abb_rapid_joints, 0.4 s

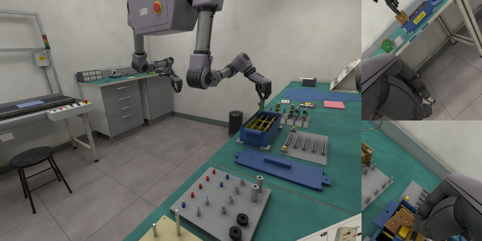R joints -16 -3 111 -44 -90 82, 304 -375 170, 1 -8 -100, 9 -99 8, 0, tips 15 42 124, 21 52 126, 5 51 125, -12 42 56, -28 39 51. L joints 8 26 86 68 -96 -95, 407 324 121, 5 -9 -99, 10 99 -9, 8, tips 15 -35 124, 21 -58 125, 5 -58 125, -11 -40 66, -27 -38 59. Torso joints 632. Base. Camera -670 -659 427, 69 62 -36, 65 -76 -6
T_ROB_R: MoveAbsJ [-16.1,-2.8,111.5,-44.2,-89.9,81.7], vmax, fine, tool0;
T_ROB_R: g_MoveTo 0.0;
T_ROB_R: Set_thumb [14.8,41.8,124.0];
T_ROB_R: Set_index [20.9,52.4,125.9];
T_ROB_R: Set_middle [5.0,51.3,125.2];
T_ROB_R: Set_ring [-11.7,42.0,56.0];
T_ROB_R: Set_little [-27.6,39.4,51.5];
T_ROB_L: MoveAbsJ [8.1,26.2,85.7,68.4,-95.9,-94.8], vmax, fine, tool0;
T_ROB_L: g_MoveTo 7.9;
T_ROB_L: Set_thumb [15.0,-35.4,124.2];
T_ROB_L: Set_index [21.5,-58.5,125.0];
T_ROB_L: Set_middle [5.0,-58.3,125.4];
T_ROB_L: Set_ring [-11.3,-40.1,65.6];
T_ROB_L: Set_little [-27.1,-37.6,59.2];
Set_torso [632.4];
Set_base [0.0,0.0,0.0];

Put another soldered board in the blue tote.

T_ROB_R: MoveAbsJ [-17.4,-3.5,112.5,-44.8,-89.6,81.6], vmax, fine, tool0;
T_ROB_R: Set_thumb [20.0,76.8,105.1];
T_ROB_R: Set_index [18.9,31.5,115.9];
T_ROB_R: Set_middle [5.0,34.8,115.7];
T_ROB_R: Set_ring [-11.6,42.1,55.9];
T_ROB_R: Set_little [-27.3,39.5,51.4];
T_ROB_L: MoveAbsJ [8.0,26.2,85.8,68.3,-95.8,-94.8], vmax, fine, tool0;
T_ROB_L: g_MoveTo 8.0;
T_ROB_L: Set_thumb [14.7,-35.9,124.2];
T_ROB_L: Set_index [21.3,-58.5,125.0];
T_ROB_L: Set_middle [5.0,-58.4,125.4];
T_ROB_L: Set_ring [-11.4,-40.1,65.7];
T_ROB_L: Set_little [-27.6,-37.5,58.8];
